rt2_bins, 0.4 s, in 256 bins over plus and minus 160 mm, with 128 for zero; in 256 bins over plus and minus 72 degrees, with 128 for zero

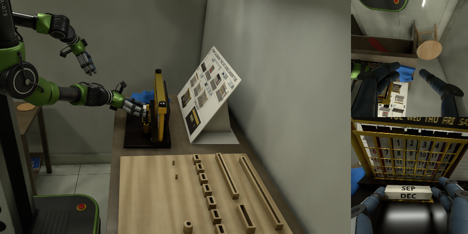R 451 88 848, 94 -6 -34, 0 -99 15, 101, tips 0 -58 145, 12 67 147, -12 52 148. L 227 295 942, 48 -1 -88, 1 100 -1, 39, tips 0 29 145, 12 -28 146, -12 -28 147. Base. Camera 386 -1020 1423, 16 86 -48, 99 -14 7

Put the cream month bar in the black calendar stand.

0 126 127 124 131 119 128 81 128 128 128 128 128 128 128 128 128 128 128 128 128 128 128 175 128 128 128 128 128 128 128 128 128 128 128 128
